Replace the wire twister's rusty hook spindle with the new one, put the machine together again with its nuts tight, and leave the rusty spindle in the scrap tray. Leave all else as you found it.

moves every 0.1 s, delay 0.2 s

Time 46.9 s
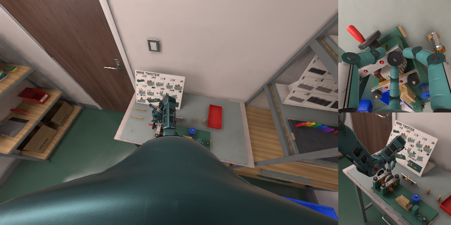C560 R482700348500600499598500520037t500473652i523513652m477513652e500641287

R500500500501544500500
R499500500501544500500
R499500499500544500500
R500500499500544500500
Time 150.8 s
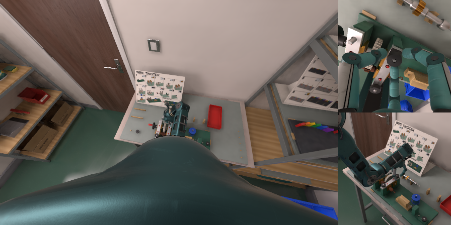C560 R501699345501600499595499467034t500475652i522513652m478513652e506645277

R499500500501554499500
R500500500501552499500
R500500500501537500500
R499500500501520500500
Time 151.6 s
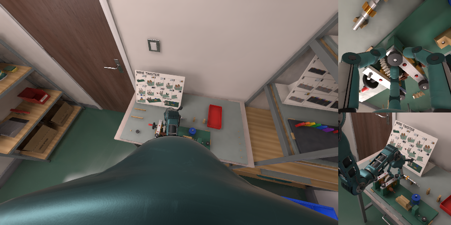C560 R501699346500600500515500401037t500473653i523513653m477513652e502649262

Rt500505500i495497500m504497500
Rt500505500i495497500
Rt500505500i495497500m504497500
Rt500504498i494497497m505497498
Rt500513494i483490490m517490491
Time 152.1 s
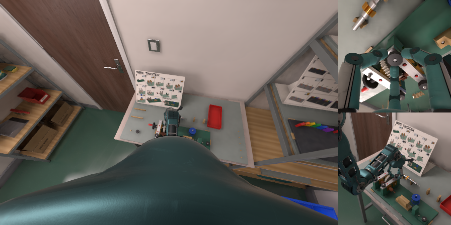C560 R501699345501600500515500401029t500478653i520511653m480512653e502649262

R500500500500497500500t500520489i473485482m526485483
R500499500500481500500t500521488i472484481m528484481
R500499500500464500500t500523487i470483478m529483479
R500499501500456501500t500524486i468482477m530483478
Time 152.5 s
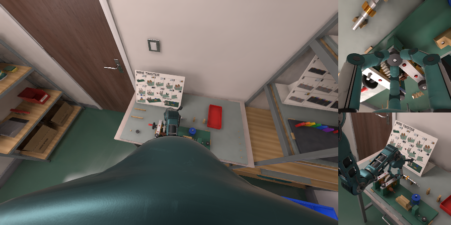C560 R501700345500600500517500401023t500481651i517510652m482510652e502649262

R501499500500454501500t500524486i467481475m531482477
R501499500500453500500t500525486i466480474m532482476
R501499500500454500500t500525485
R501499501499454501500
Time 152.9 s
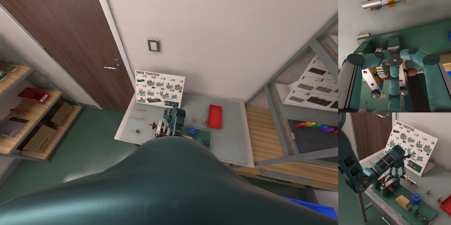C560 R501700345500600500570500428022t500482651i517510652m483510651e504648267

R501499501499454500500
R501499501500454500500
R501499501500457500500t500519490i473485482m525486484
R500499501499473500500t500507497i490494495m509495495
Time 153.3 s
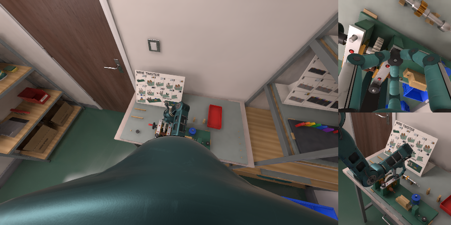C560 R501700345501600500599499489021t500482651i517510652m483510651e507644278

R500499501499490500500t500499500i500500501m499500500
Rt500499500i501500500
Rt500498500i501501500m499500500
R500500501t500498499i502501499m499500499
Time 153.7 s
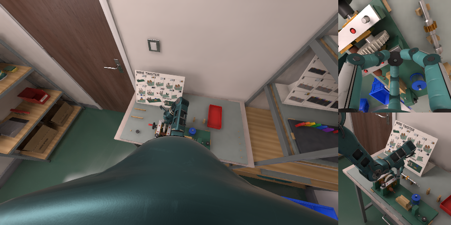C560 R501699345500600500595500530024t500481651i518510652m481511652e507642285

Rt500497499i503502499m498501499
hold
Rt500499500m499501500
hold
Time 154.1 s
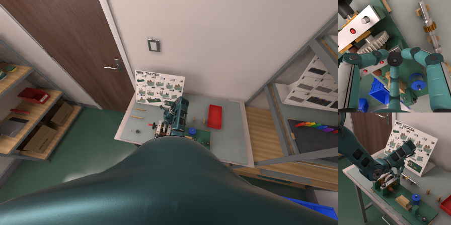C560 R501699345500600500595500530031t500477651i521512652m479512651e507642285

R500500499500504500500
R500500500500523500500t500499501i501501501
R501501500500543500500t500497502m499501501
R500500499500552500500
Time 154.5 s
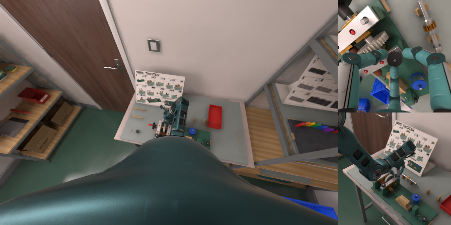C560 R501699345500600500597500524033t500477651i522513652m478513651e507642285

R500500499500554500500t500498501
R500500499501554500500
R500500499501554499500t500499500
R499500500501555499500
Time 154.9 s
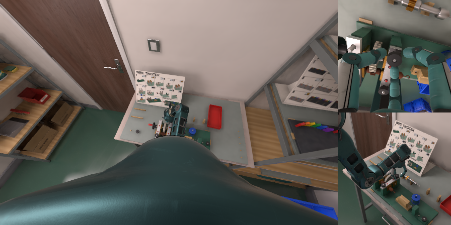C560 R501699346500600499586499449036t500474652i523513653m477513652e506646274

R499500500501552500500
R499500500501536500500
R500500500501520499500
R500500501500508499500
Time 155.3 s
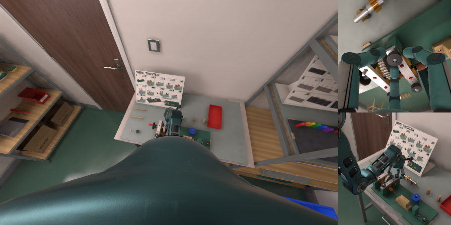C560 R501699345500600500527500404037t500473652i523513653m477513652e503648263

R500500500500502500500
R500500500
Rt500503500i497498500m502499500
Rt500505500i495497500m504498500
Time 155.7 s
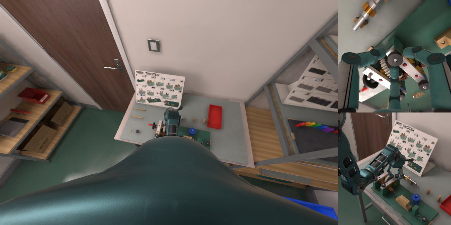C560 R501699345500600500515500401037t500473652i523513653m477513652e502649262

Rt500505500
Rt500505500i495497500m504498500
Rt500501500i498499500m501499500
Rt500509496i488493494m511493495
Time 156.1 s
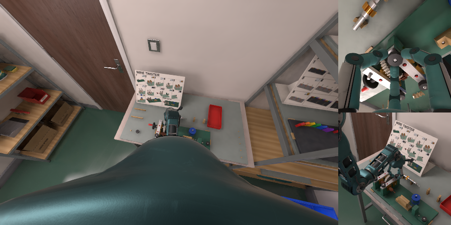C560 R501699346500600500515500401028t500478652i519511653m480511652e502649262

Rt500516492i478487487m521488488
Rt500519490i476486484m523487485
R500499500500497500500t500516492i478487486m521488487
R500499500500481500500
R500499500500464500500t500516492i477486485m521488487
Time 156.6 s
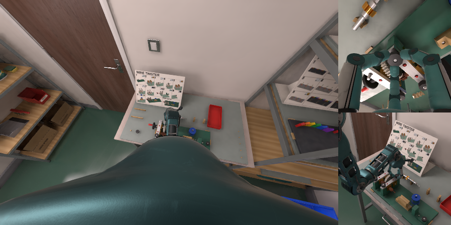C560 R501700345500600500516500401022t500481651i517510652m483510651e502649262

R501499499500456500500t500518490i475485483m523487485
R501499499500454500500t500521488i471483480m526485482
R501499500500454500500t500524487i469482477m529483479
R501498500499454500500t500525485i467481474m532482476
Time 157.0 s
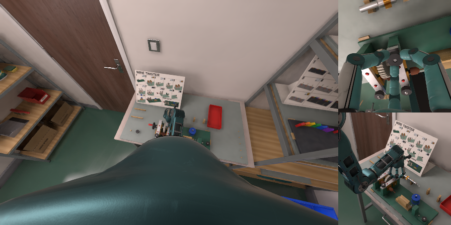C560 R501700345501600500563500422022t500481651i517510652m483510651e503648265

R501498500499454500500t500525485i466480473
R501499500499453501500
R502499500500454501500
R502498501500457500500
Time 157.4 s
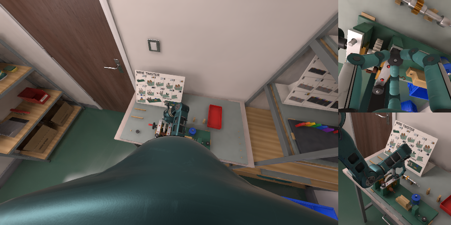C560 R501700345501600500598499480021t500482651i517510652m483510651e506645275

R501498501499473500500
hold
hold
R501498501500500499500
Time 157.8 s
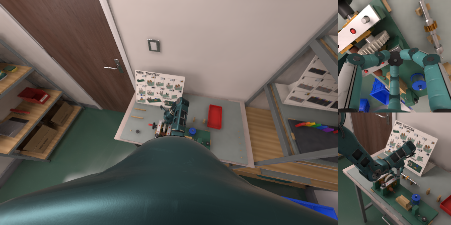C560 R501700345499600500596501530021t500482651i517510652m483510651e508642285

hold
Rt500519489i473484481m526486483
Rt500507497i490494495m509495496
Rt500499500i501500500m499500500
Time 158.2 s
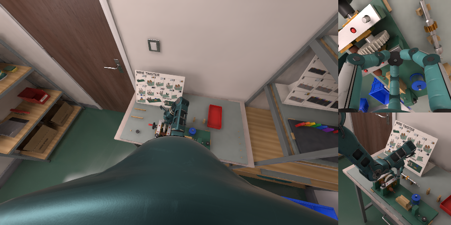C560 R501699345500600500595500530021t500482651i517510652m483510651e507642285

R501499501t500499500
Rt500499500i501501500m499501500
Rt500499499i501501499m499501499
Rt500498499i503502499m498501499
Rt500498499i502501500m498501499
Rt500498500
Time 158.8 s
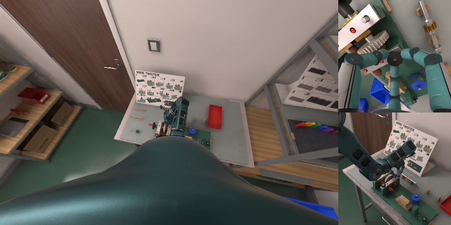C560 R501699345500600500595500530028t500478652i519511652m481511652e507642285

Rt500499500
R500500499500504500500t500499501i501501500m499500501
R500500500500523500500t500498501i502501500m499501501
R500500500500543500500t500498501m498501501
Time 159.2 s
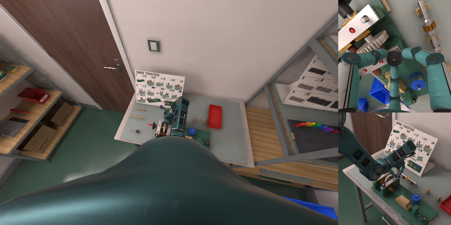C560 R501699345500600500595500530032t500476651i521512652m479512651e507642285

R500500499500552500500t500498501
R500500499500554500500
R499500499501554500500
R499500500501554499500
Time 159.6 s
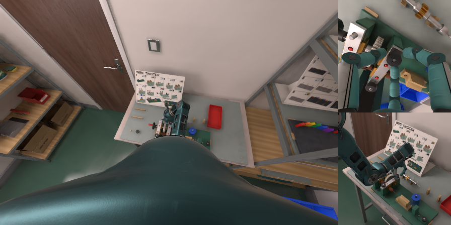C560 R501699345500600499597499477036t500474652i523513652m477513652e506645277

R499500500500555499500
R499500500501552500500
R500500500501536500500
R500500500501519499500
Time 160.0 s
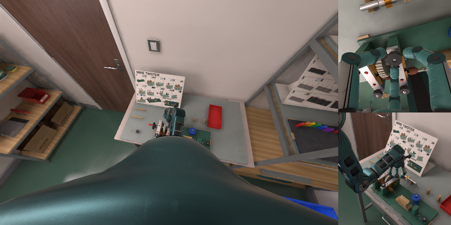C560 R501699345500600499550499413037t500473652i523513652m477513652e503648266

R500500500500508499500
hold
R500500500500500500500
Rt500503500i498499500m501499500
